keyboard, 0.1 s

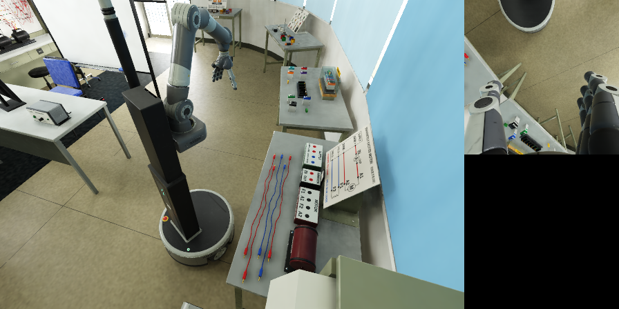R -62 685 1393, 0 100 0, -67 0 74, 152, tips 0 -92 176, 30 90 178, 0 90 178, -30 90 178. Base. Camera 1062, -2 70 71, 100 3 0

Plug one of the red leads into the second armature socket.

B 25 0 0.0
